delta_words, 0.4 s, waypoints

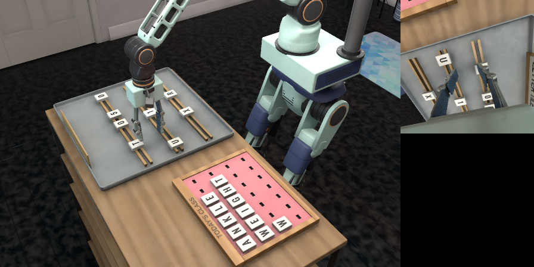R -168 879 1021, 0 100 0, -86 0 -52, 58. Base. Camera 957, -1 66 75, 100 1 0

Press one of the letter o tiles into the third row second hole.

R left 100 down 6 away 87 tipaway 0 B500500500
